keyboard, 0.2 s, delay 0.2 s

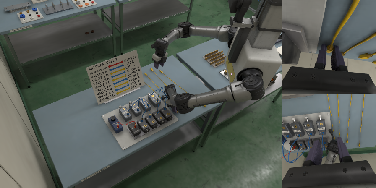R 175 1113 1237, 0 100 0, 80 0 60, 38. L 325 1402 1064, 33 84 -42, 79 0 62, 16. Base. Camera 1422, 3 76 65, 100 -4 0

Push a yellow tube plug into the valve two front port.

L> x16
